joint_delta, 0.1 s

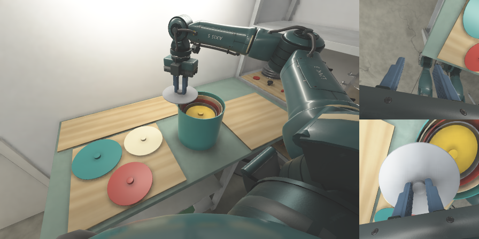R joints 104 55 -97 86 -82 95 -87, 505 -336 233, 0 1 -100, -89 -46 0, 22. L joints 108 59 -89 107 -76 102 -130, 420 273 282, 0 0 -100, 0 -100 0, 50. Torso joints 372. Base. Head -35 42. Camera 97 -48 527, 61 -43 -67, -57 -82 0

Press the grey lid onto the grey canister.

R506524496494495508484478 L501500500500500501500500 B500500500
